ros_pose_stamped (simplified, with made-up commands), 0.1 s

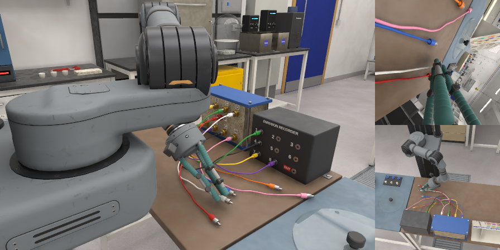R 410 71 40, 16 -74 -65, 92 -14 38, 16. Base. Camera -1 -369 473, 53 76 -37, 82 -57 0
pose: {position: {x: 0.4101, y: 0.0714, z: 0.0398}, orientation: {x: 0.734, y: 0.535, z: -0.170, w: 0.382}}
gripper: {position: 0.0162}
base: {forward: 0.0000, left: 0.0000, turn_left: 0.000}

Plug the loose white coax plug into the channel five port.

pose: {position: {x: 0.4240, y: 0.0739, z: 0.0778}, orientation: {x: 0.692, y: 0.586, z: -0.140, w: 0.397}}
gripper: {position: 0.0005}
